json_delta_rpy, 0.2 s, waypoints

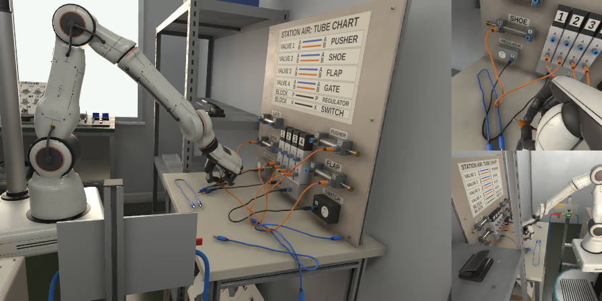R 586 -21 913, 4 36 -93, 98 -19 -3, 0, tips 24 53 154, 26 77 156, 9 63 90, -15 60 80, -31 60 73. Base. Camera 74 -988 1311, 46 85 -24, 88 -46 8

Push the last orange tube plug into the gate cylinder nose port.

{"arm": {"position": {"x": 1.6, "y": 4.6, "z": 32.1}, "rotation": {"roll": 4.7, "pitch": 3.8, "yaw": -3.8}, "thumb": {"thumb_x": 2.3, "thumb_y": 13.4, "thumb_z": -6.6}, "index": {"index_x": 2.4, "index_y": -13.2, "index_z": -7.2}, "middle": {"middle_x": 0.0, "middle_y": 0.0, "middle_z": -0.1}, "ring": {"ring_x": -0.3, "ring_y": 0.4, "ring_z": -0.4}, "little": {"little_x": 1.1, "little_y": -0.9, "little_z": 0.6}}, "base": {"forward": -0.1, "left": 0.1, "turn_left": 0.0}}
